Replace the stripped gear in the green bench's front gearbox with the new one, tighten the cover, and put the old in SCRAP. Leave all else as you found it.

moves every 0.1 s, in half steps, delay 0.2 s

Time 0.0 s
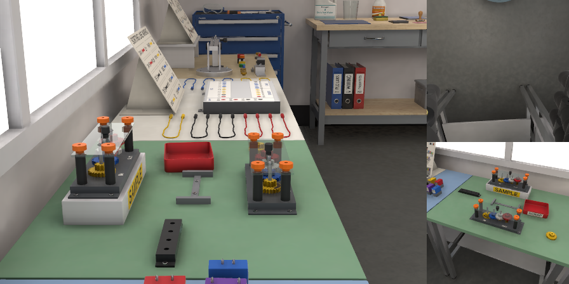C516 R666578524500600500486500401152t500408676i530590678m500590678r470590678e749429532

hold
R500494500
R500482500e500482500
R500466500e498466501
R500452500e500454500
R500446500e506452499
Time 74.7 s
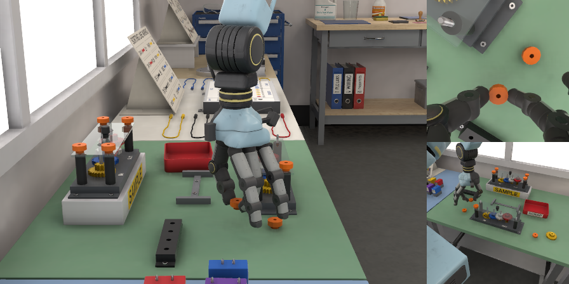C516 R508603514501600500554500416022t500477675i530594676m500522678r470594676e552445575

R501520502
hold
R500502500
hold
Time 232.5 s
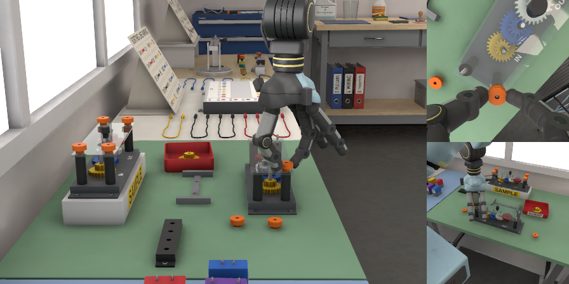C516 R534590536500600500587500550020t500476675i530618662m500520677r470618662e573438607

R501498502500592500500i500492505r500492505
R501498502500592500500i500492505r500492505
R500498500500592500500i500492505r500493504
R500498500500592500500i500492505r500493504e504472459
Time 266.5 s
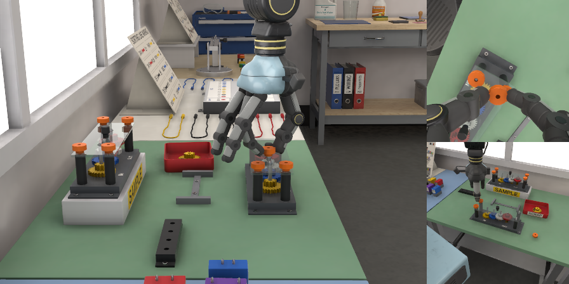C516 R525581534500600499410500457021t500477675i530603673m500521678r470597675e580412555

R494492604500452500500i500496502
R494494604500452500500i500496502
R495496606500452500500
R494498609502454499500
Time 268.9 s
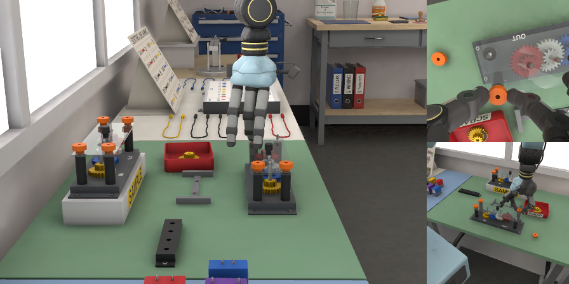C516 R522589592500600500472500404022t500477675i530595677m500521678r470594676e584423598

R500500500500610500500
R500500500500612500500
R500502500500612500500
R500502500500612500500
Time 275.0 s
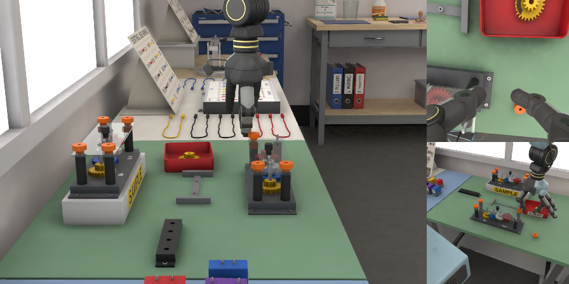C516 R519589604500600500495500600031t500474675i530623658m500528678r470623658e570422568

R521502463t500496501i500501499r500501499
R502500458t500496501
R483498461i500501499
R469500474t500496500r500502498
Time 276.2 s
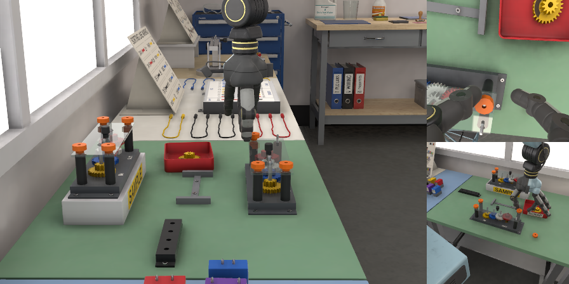C516 R516589597500600500494500600040t500465677i530624657m500528678r470623659e568422563

R544500530t500507498
R555502513
R549500498t500499501
R536500478t500497501
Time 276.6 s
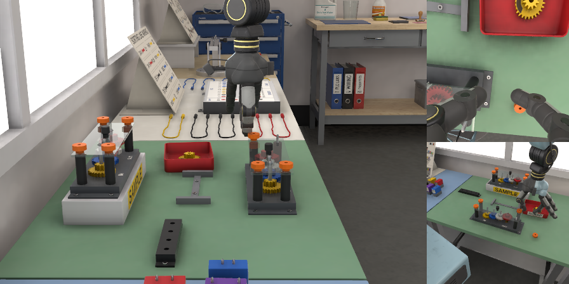C516 R519589604500600500495500600031t500474674i530624657m500528678r470623659e570422568

R523500464t500496501
R502498458t500497501
R483500461t500497501
R469500474
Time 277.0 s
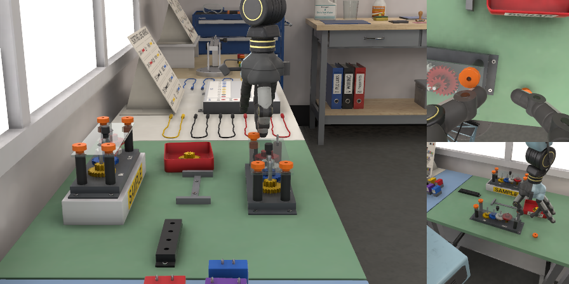C516 R527589601500600500494500600033t500472675i530624657m500528678r470623659e573419567

R464500486
R473502497
R488502502
hold
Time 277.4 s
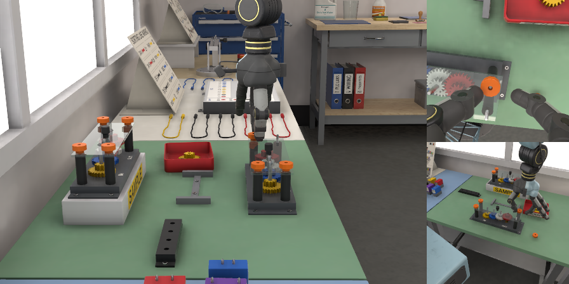C516 R524589595500600500493500600037t500468676i530624657m500528678r470623659e572420562

Rt500504499
R496500505
R485500506t500505499
R472500511
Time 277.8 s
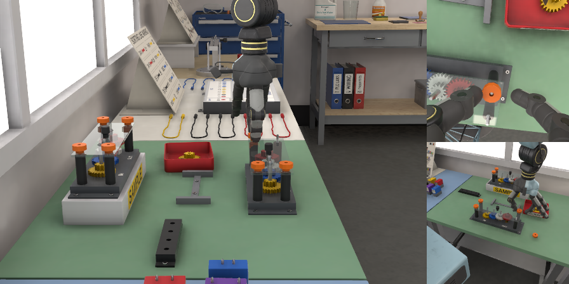C516 R522589594500600500494500600038t500467676i530624657m500528678r470623659e571420562

R467502523t500506499
R473502533
R491500542
R511500544t500507498
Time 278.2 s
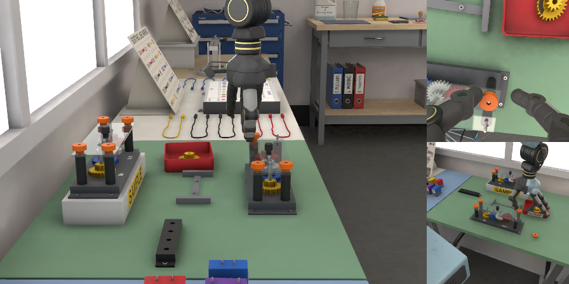C516 R517589595500600500494500600038t500467676i530624657m500528678r470623659e569422562

R529500539
R543500528t500505499
R551500513t500501500
R547500499t500498501
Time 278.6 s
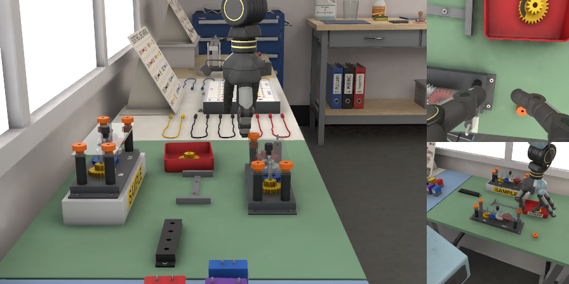C516 R517589603500600500495500600031t500474675i530624657m500528678r470623659e569423567

R537500479t500496501
R522500462t500495501
R501500456
R483500461
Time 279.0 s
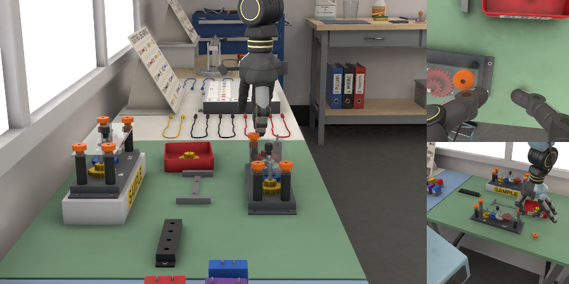C516 R526589603500600500494500600031t500474675i530624657m500528678r470623659e573420568

R470500475t500497501
R463500484500498500500
R473502485500488500500
R490504483500472500500
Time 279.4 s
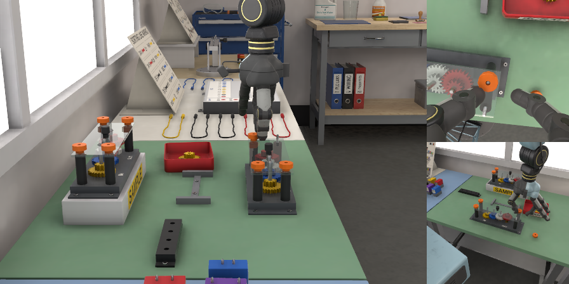C516 R526589596500600500494500600035t500470675i530624657m500528678r470623659e572419563

R499502487500440500500t500502499
R501498493500414500500
R500496500498400501500
R501496502498396501500
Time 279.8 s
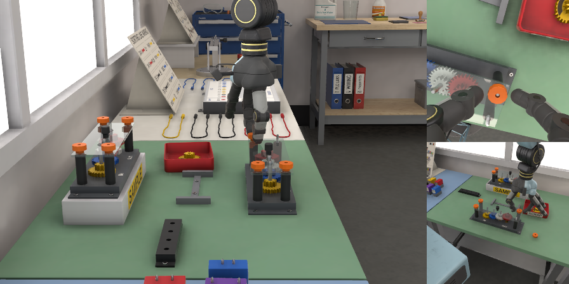C516 R522589592501600500471500596037t500468676i530624657m500528678r470623659e571420563

R501498502500396500500
R500502500500398500500
R499504498500398500500
R500504500498404501500
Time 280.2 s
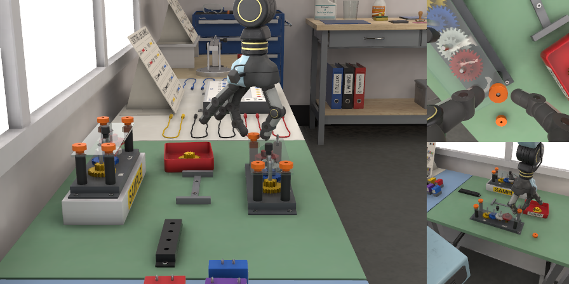C516 R522589592500600500414500551035t500470676i530624657m500528678r470623659e575419573

R500502500498440501500
R501500502500478500500
hold
hold
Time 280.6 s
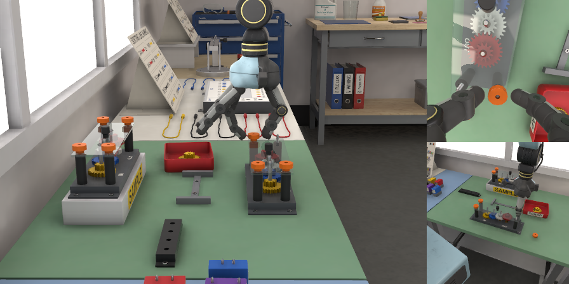C516 R521589592500600500401500490035t500470676i530624657m500528678r470623659e578420581

Rt500501500m500499500r500502498
R500500500t500504500m500496500
R500502500
Rt500504500m500496500
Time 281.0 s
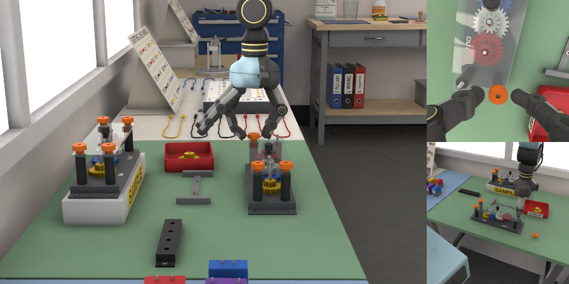C516 R521589592500600500401500489035t500470676i530624657m500528678r470623659e578420581

Rt500504500m500496500
Rt500504500m500496500
Rt500504500m500501500
Rt500504499i500499501m500492498r500502498
Rt500513495i500496504m500477491r500499501
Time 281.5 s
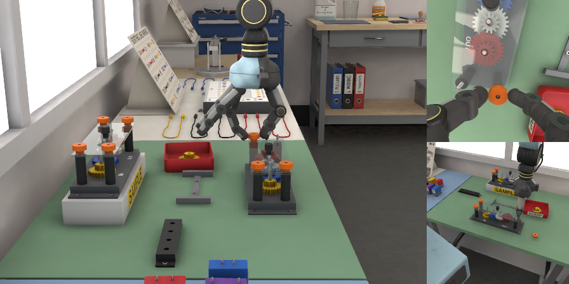C516 R521590592500600500401500489025t500475676i530624657m500524678r470622659e578420581

Rt500522490i500493506m500464482r500495504
R500500500500508500500t500524489i500492506m500462480r500492506
R500498500500544500500t500525489i500492506m500462481r500491507
R500498500500582500500i500492506r500492506
R500498500500604500500i500492505r500492505
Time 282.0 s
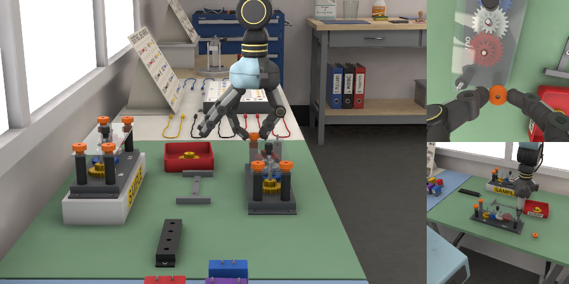C516 R521590592500600500400500491021t500477675i530618662m500521677r470617664e577420581

R500498500500608500500i500492505r500496503
R500498500500608500500i500492505r500496502
R500498500500602500500i500492505r500496502
R500498500500582500500i500492505r500498501e491502468
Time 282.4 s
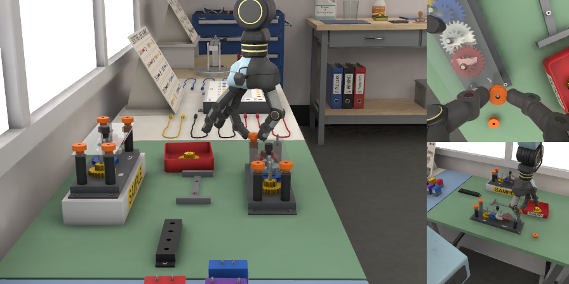C516 R521590592500600500411500546021t500477675i530609668m500521677r470608670e574419573

R500498500500558500500i500492504r500496502
R500498500500546500500r500495502
R500498500500544500500
R500498500500544500500i500498501r500495502
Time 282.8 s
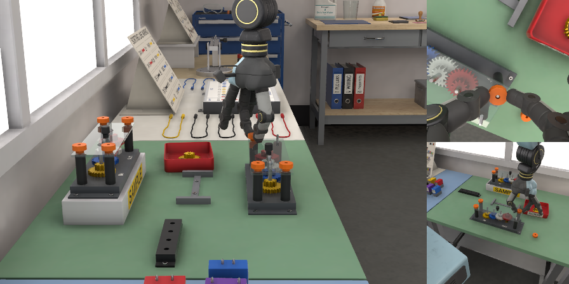C516 R521590592500600500463500593021t500477675i530599675m500521677r470605672e572420566

R500498500499544498500r500495502
R500498500499544498500
R500498500500544500500
R502498499500544500500
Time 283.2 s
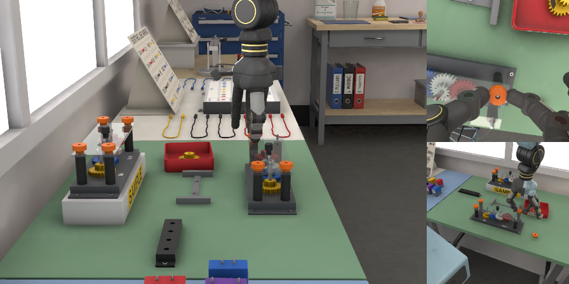C516 R521590592500600500494500600020t500477675i530595676m500521677r470597675e571420561

R502498499500546500500
R500498500500546500500
R501498502500544500500
R500498500500534500500
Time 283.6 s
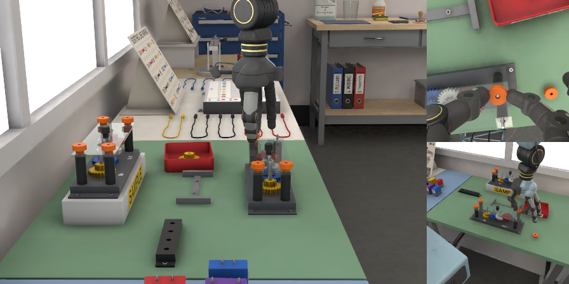C516 R521590592500600500522500598020t500477675i530595676m500521677r470595676e569421557

R500498500500522500500
R500500500500500500500
hold
R500500500500496500500
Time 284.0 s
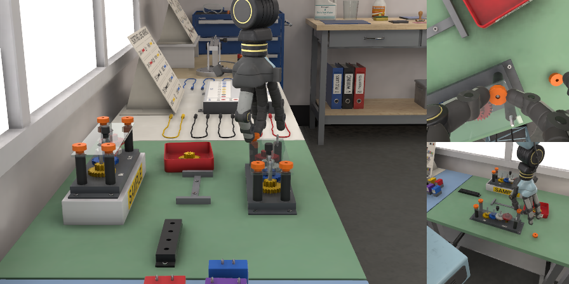C516 R521590592500600500548500588020t500477675i530595676m500521677r470595676e568422554

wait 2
Rt500522491m500466484
Rt500510496m500484494
Rt500499500m500499500
Rm500501500
hold
Rt500499500
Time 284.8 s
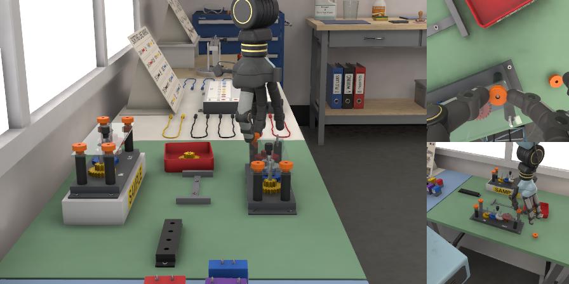C516 R521590592500600500545500590023t500475675i530595676m500522678r470595676e568422554

Rt500498500m500501500
Rt500497500m500502500
hold
Rt500499500i500502499r500502499
Ri500515492m500502500r500514492
Rt500499500i500520488r500517491
Ri500520487r500521487
Ri500515489r500516489
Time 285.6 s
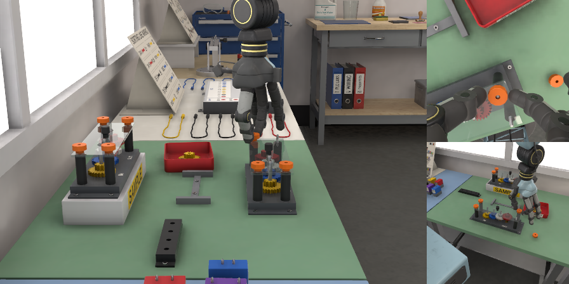C516 R521590592500600500545500589029t500472675i530596676m500525678r470596675e568422554

Ri500511492r500512491
R500498500
R500484500i500503497r500503497
R501464502i500501499
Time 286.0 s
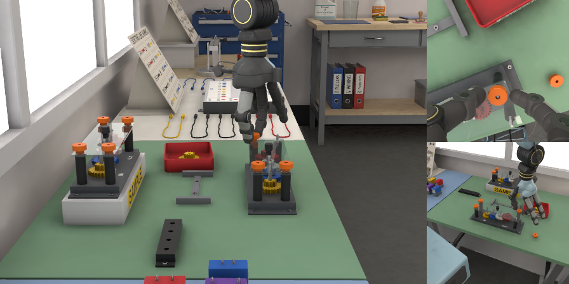C516 R521590592500600500545500589032t500472675i530619661m500526678r470619661e568422554

R512450518500502500500r500501499
R527448544500506500500i500501499r500505496
R542468571500512500500r500505496
R551494591500514500500r500502498
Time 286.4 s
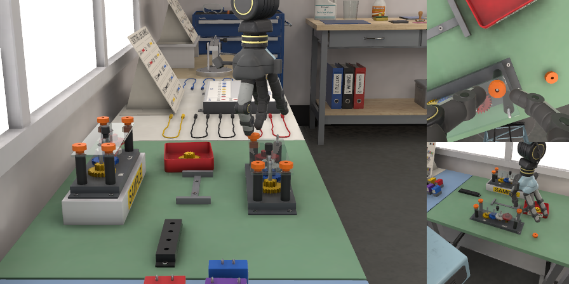C516 R521585592500600500545500589032t500471675i530624658m500526678r470621661e572418553

R551528591499516498500
R546556582499516498500r500501499
R536576560500514500500
R524584539502512499500
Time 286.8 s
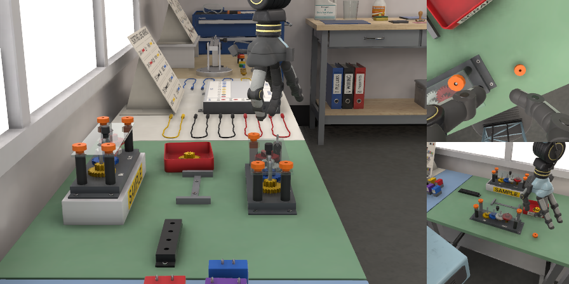C516 R532581609500600500554501584032t500471675i530624657m500526678r470623659e576416562

R513574520502510499500
R504558507
R501532502501504502500
R503512501501502502500
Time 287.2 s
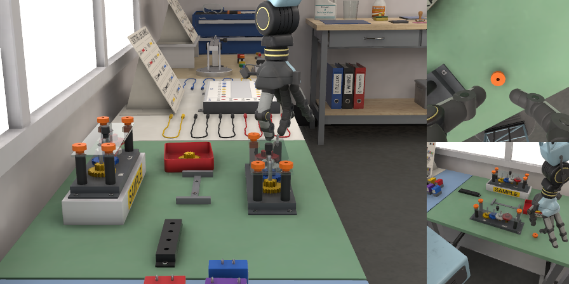C516 R537596618501600499560500580032t500471675i530624657m500526678r470623658e567426574

hold
hold
R496510497500508500500t500498500m500502500
R496522497500514500500t500497500m500503500
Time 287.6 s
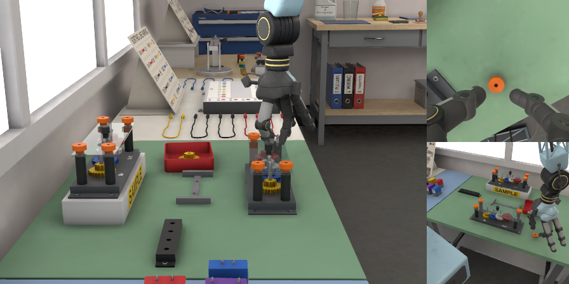C516 R537602619500600500562500578032t500471675i530624657m500526678r470623658e566429577

R496530497
R499528498500504500500
R500522500
R500518500
